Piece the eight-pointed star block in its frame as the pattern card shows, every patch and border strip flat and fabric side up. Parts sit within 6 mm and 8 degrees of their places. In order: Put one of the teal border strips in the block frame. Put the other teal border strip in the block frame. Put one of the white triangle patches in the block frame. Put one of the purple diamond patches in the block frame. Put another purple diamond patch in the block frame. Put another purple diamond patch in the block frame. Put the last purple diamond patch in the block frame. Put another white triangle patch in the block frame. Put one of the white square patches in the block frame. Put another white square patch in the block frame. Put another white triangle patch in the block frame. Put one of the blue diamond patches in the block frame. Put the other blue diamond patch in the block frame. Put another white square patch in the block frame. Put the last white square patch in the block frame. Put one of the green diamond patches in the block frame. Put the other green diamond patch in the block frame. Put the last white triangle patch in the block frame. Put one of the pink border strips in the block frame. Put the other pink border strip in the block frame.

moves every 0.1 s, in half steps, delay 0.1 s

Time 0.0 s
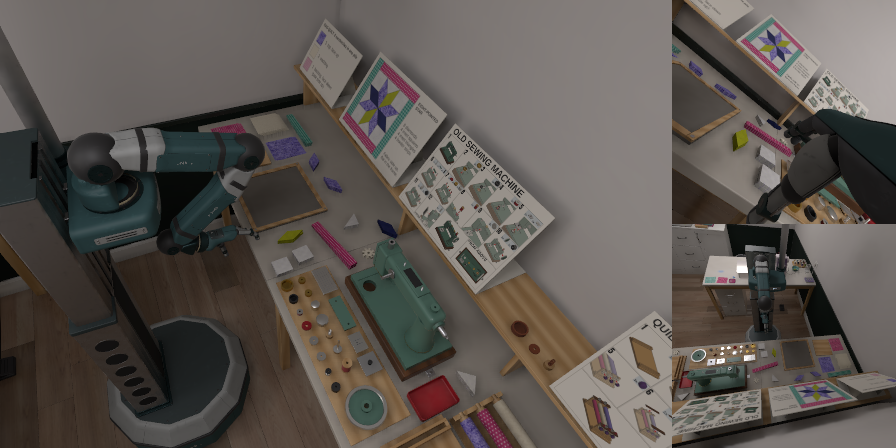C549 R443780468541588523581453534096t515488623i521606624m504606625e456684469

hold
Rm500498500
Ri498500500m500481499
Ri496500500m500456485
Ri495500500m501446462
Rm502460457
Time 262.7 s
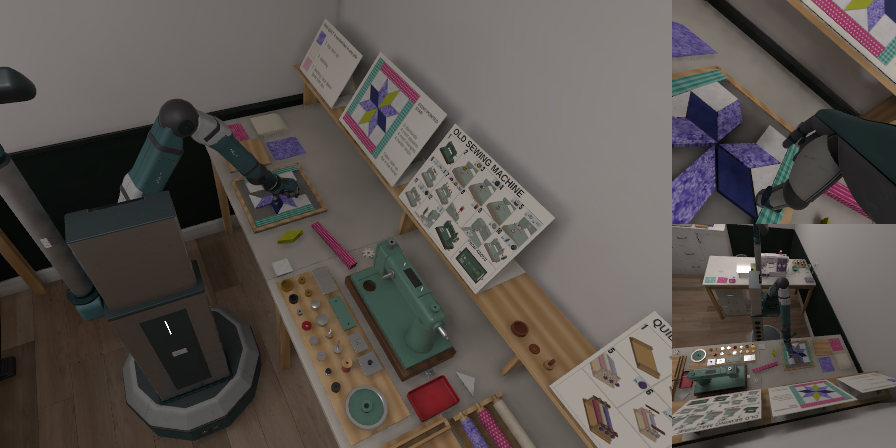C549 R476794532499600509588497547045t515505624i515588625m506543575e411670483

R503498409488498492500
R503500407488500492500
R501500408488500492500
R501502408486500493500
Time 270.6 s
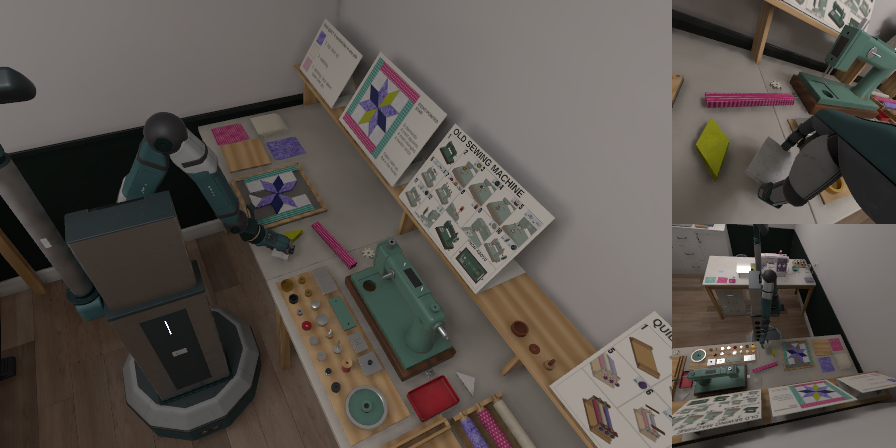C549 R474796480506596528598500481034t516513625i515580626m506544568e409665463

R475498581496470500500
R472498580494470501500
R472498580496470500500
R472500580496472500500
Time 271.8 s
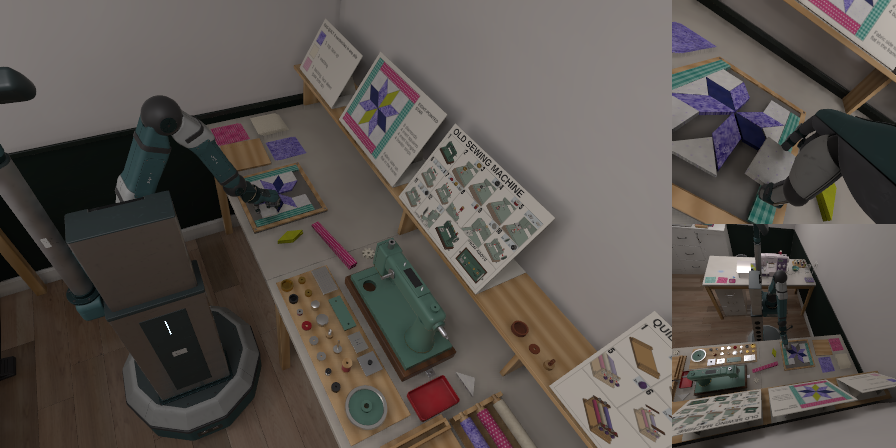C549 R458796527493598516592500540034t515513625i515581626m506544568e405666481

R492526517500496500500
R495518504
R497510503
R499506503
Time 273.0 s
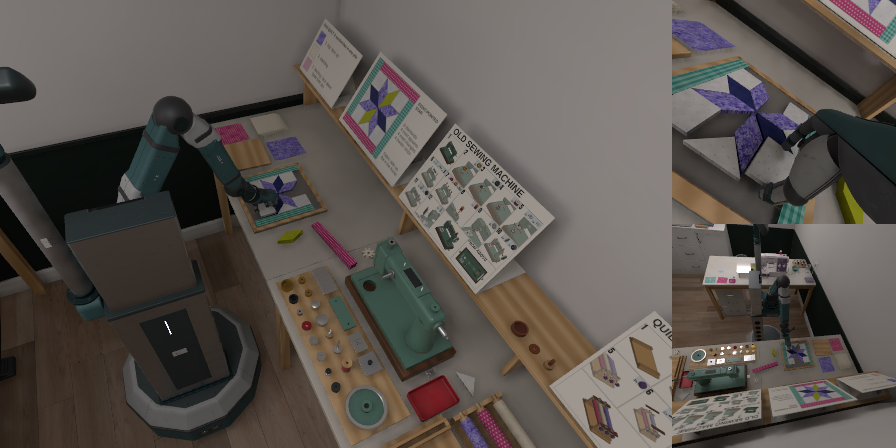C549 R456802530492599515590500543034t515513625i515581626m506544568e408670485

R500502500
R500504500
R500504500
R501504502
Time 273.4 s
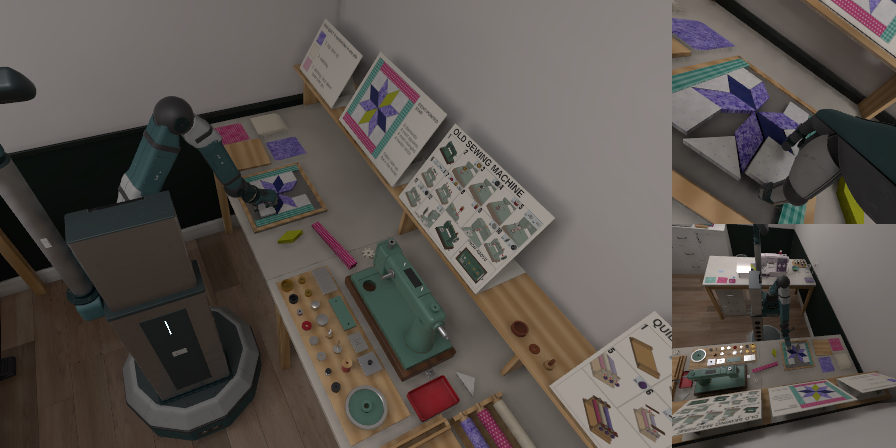C549 R456802530492599515590500543034t515513625i515581626m506544568e409670485

hold
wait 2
R499500498
R501500497
R501498497
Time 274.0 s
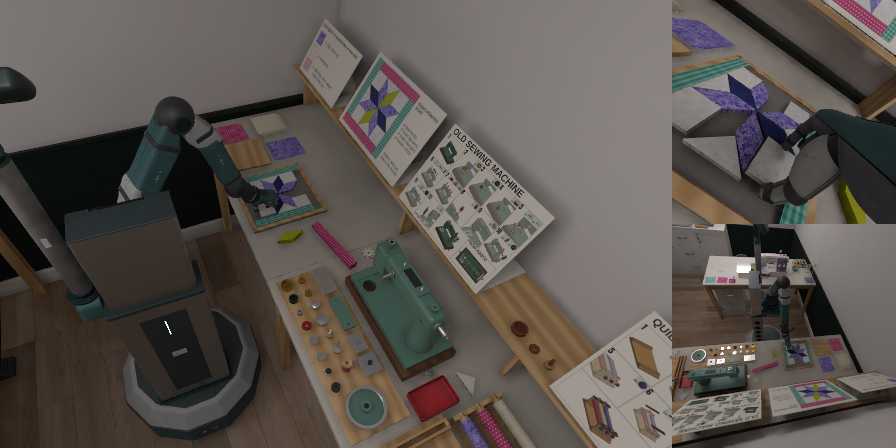C549 R456803530492599515590500543034t515513625i515581626m506544568e409670486

hold
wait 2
Rt500502500i500498500
Rt500499500i500499500
Rt500498500i500502500
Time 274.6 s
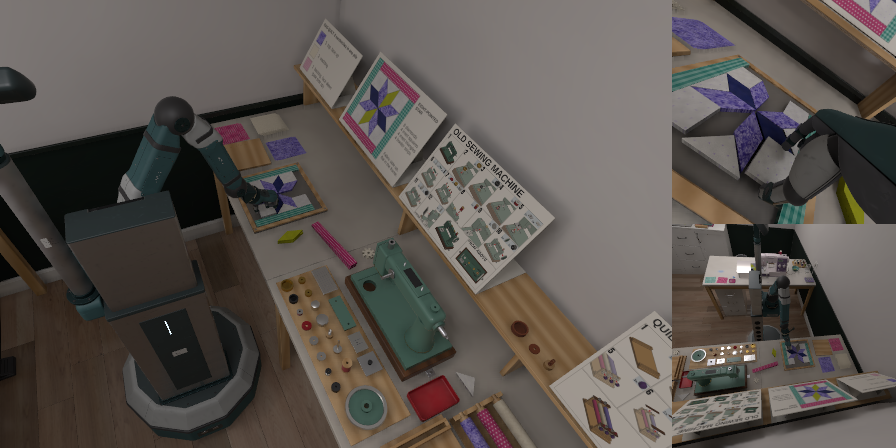C549 R457803530493599515590500543035t515512625i515581626m506544568e409670485

Rt500497500i500503500
Ri500503500
Rm500500501
Rm500500504
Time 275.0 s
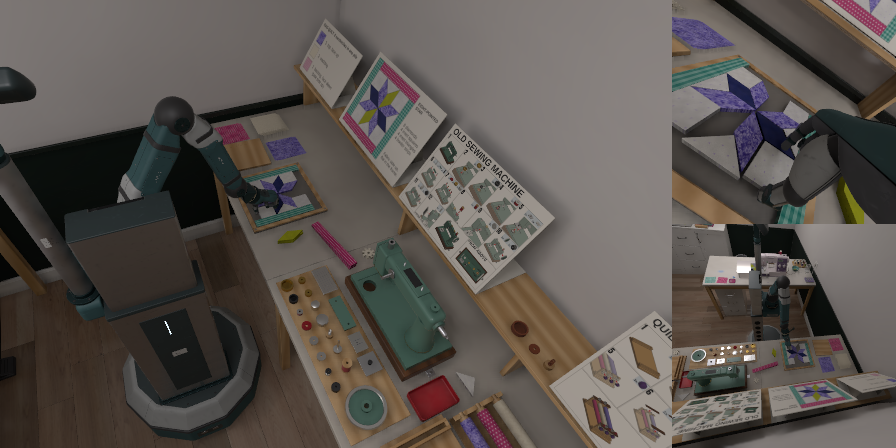C549 R457803530493599515590500543039t515510625i515584626m506544568e409670485

Rm500500505
hold
Rm500500502
hold
R499500498501500497500m500500501
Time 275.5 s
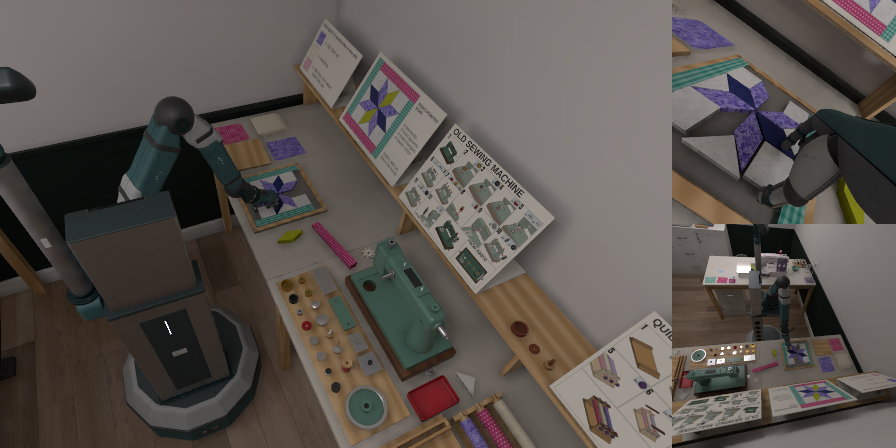C549 R457803530493599515590500543039t515509625i515584626m506543573e409670485

R499502498503500497500
R499504498506500493500
R499506498507500490500
R497506497508500488500
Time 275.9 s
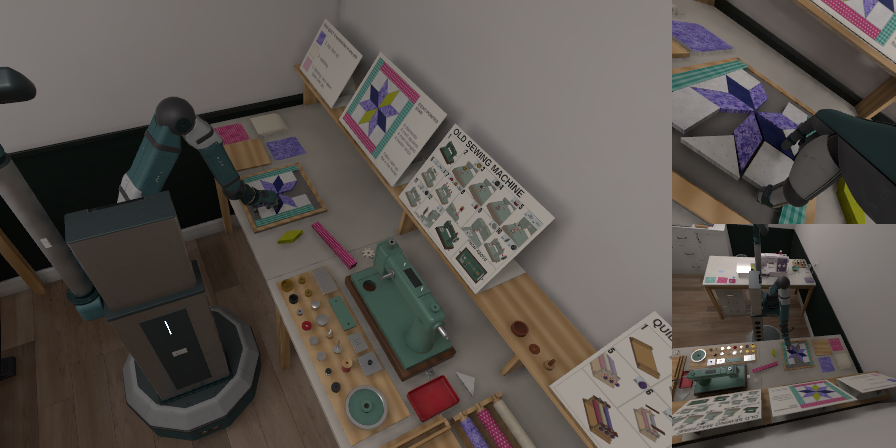C549 R457803530497598519590494543039t515509625i515584626m506543574e410671486

R497506497510500487500
R497504499509500490500
R497504499506500493500
R497504499503500497500
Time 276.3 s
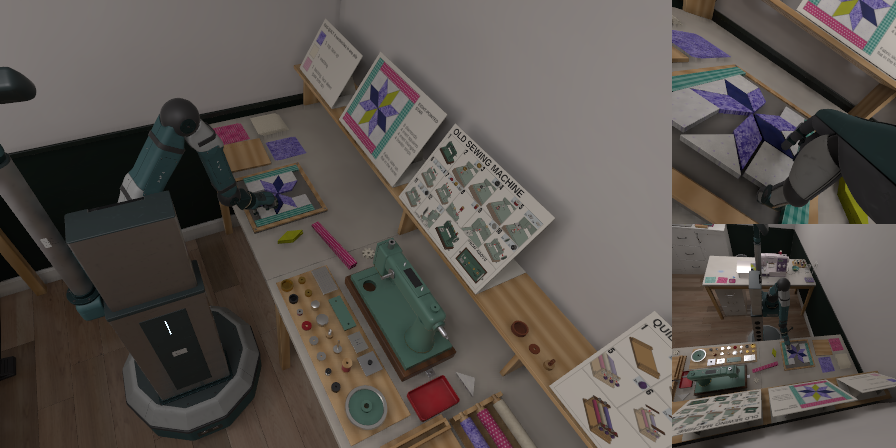C549 R456804530504597524589486542039t515509625i515584626m506543574e412673488

R500502500
hold
R503502503
R506502504
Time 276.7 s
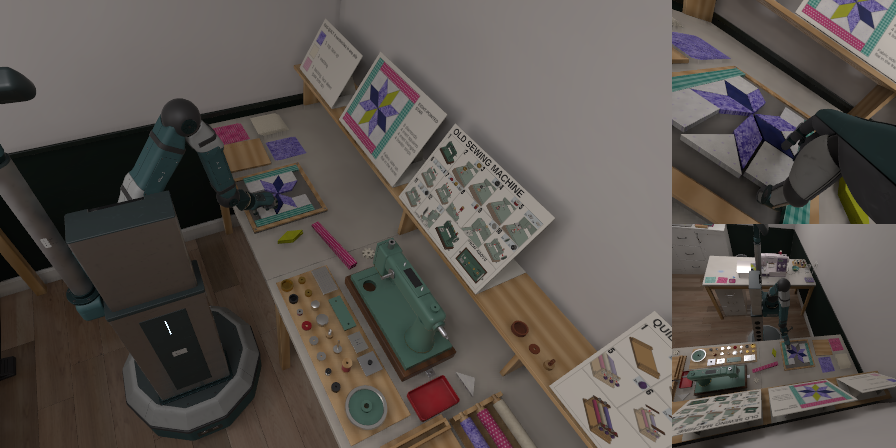C549 R457804530505597524589485542040t515509625i515584626m506543574e412673488

R506502504
R505502502
R505502502501500497500t500502500
Rt500502499
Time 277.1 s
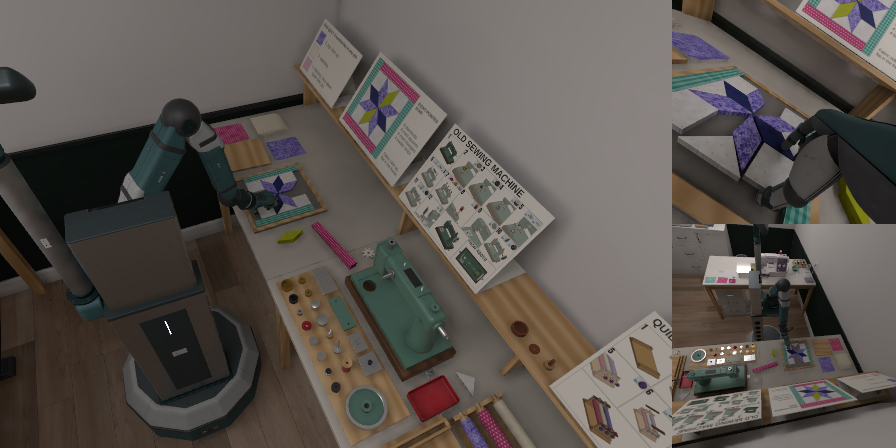C549 R457804530505597524589485542041t515507625i515584626m506543574e413673488

Rt500503499
hold
Rt499502500
Rt499502500
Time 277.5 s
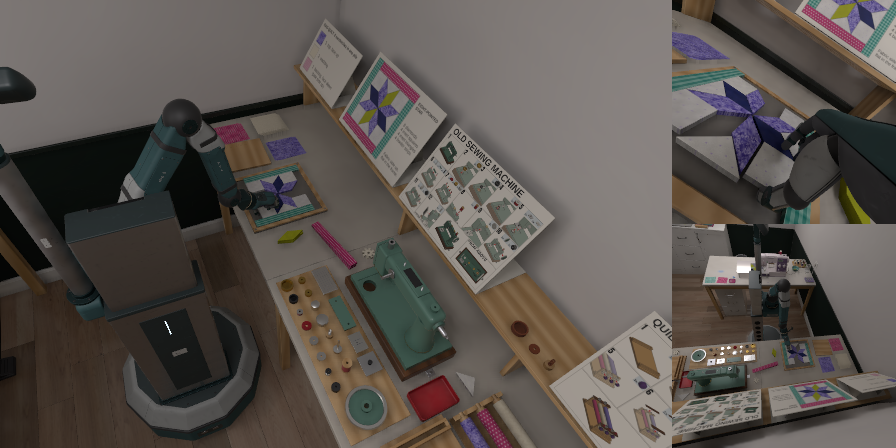C549 R458804530505597525589484542039t515509624i515584626m506543574e413673488

hold
R500498500
R498490501
R496482506501500502500t500511501i500490500
R497478517500498504500t500512501i500489500
R495482528501498506500t500511500i500489499
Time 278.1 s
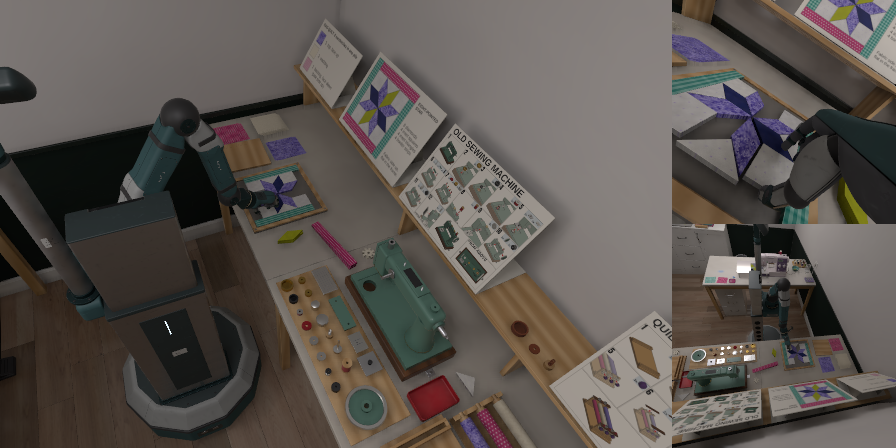C549 R457802531504597525589485542030t515516624i515579626m506543574e410671487

R495490539501498508500t500509500i500487500
R493496544502498510500t500509500i500488500
R492500545500500511500t500509500i500492500
R492500545500500511500t500504500i500494500
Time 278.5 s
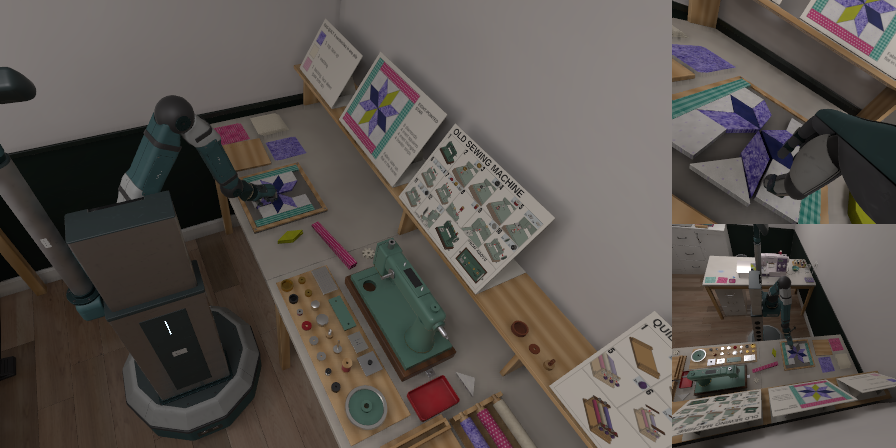C549 R456800539498597526590490543011t515528625i515564626m506543574e408671489

R492498545500500511500t500504500i500497500
R492496547500500511500t500502499i500496499
R492498545500500509500t501505499i501495499m500500498
R495506537501500506500t500502500i500501500m500500501
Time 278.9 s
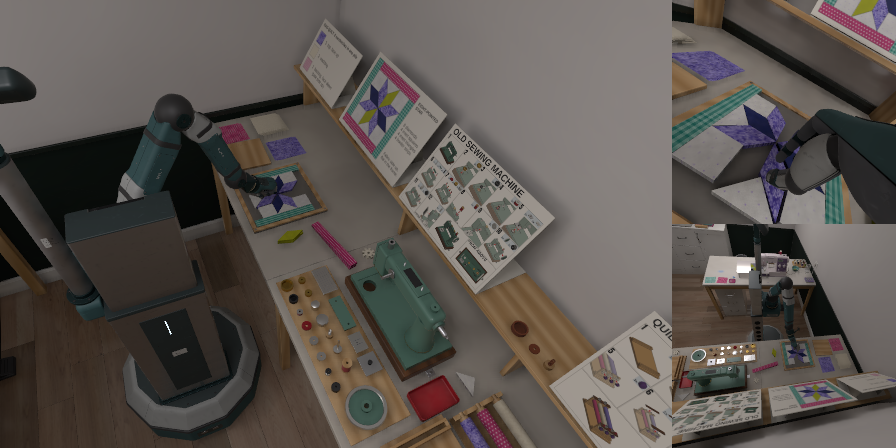C549 R454800548490596526590497544003t515533624i516559625m506543574e407672492

R497520523500500504500i500502500m500500501
R499528512
R499524503
R500514500
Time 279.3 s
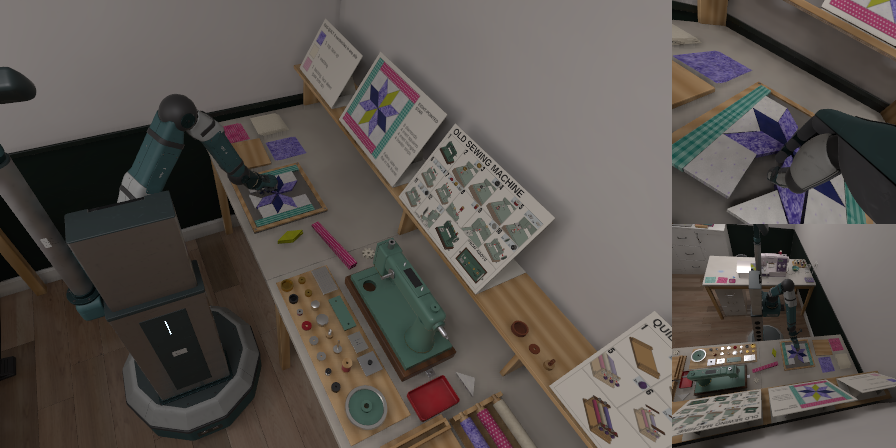C549 R454804553487596525590500544002t515534624i516559625m506544575e409675496

hold
R501502497
R503500497
R503500497
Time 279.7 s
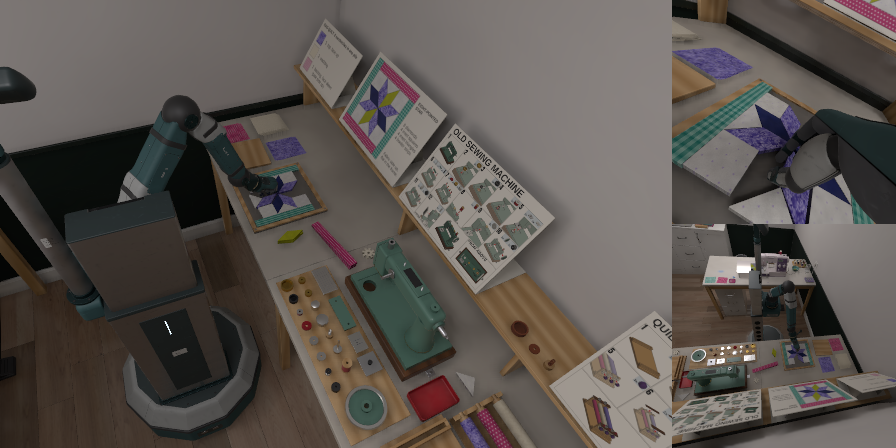C549 R454805552488596525590500544002t515534624i516560625m506544575e410676496

R505500496
R504500494498500501500
R505500496
R505500496499500498500
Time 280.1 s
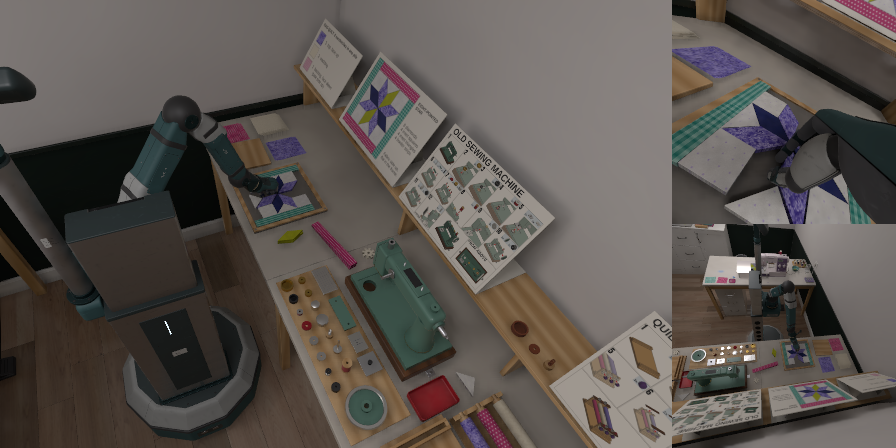C549 R455805551488596525590500544002t515534624i516560625m506544575e410676496

hold
R504500498
R502500499
hold
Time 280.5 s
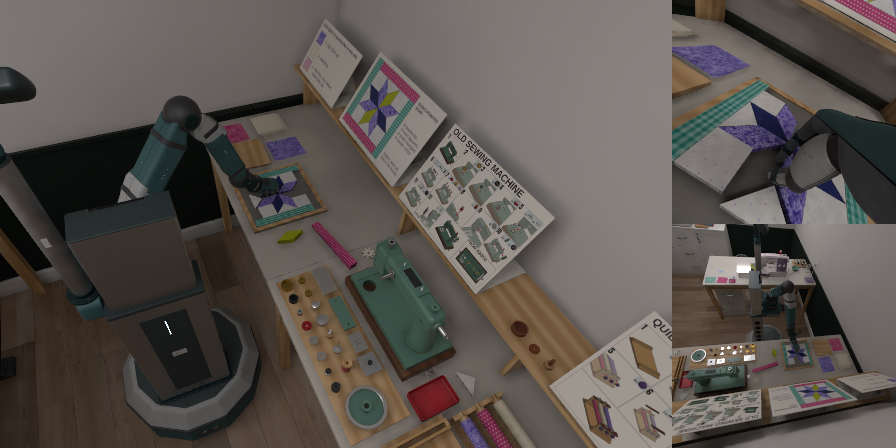C549 R455805551489596525590500544002t516534624i516560625m506544575e411676496

hold
Rt499499500
R498490501
R497470503
R495454509497496499500
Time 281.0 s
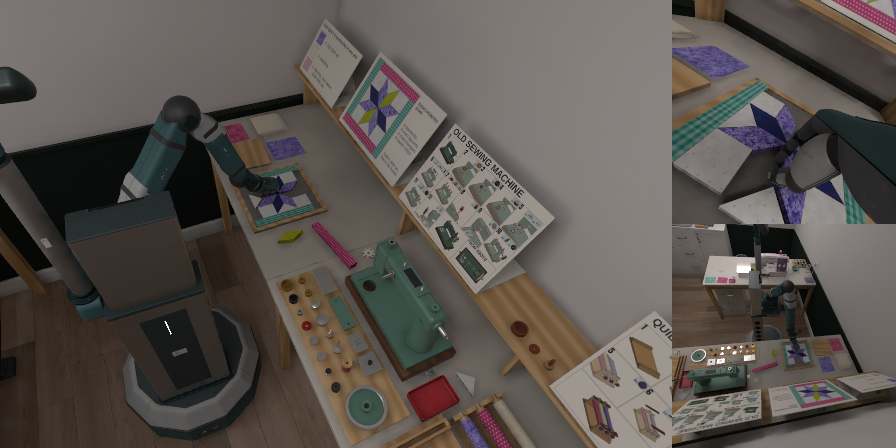C549 R455803551488596525590500544003t515534624i516560625m506544575e409674494

R492446521496488495500
R490454531494482492500
R489472533493476488500
R487488534492474486500t500489500i499512500
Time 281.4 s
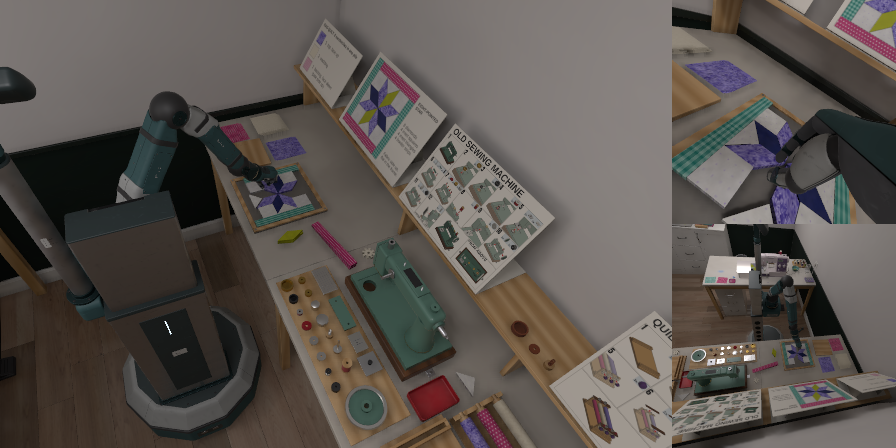C549 R453794556491598520584497554003t515533624i516560625m506544575e404670492

R486494537492472486500t500479500i499522500
R484496538492472486500
R484498538492472486500
R485498540492472486500i500503500
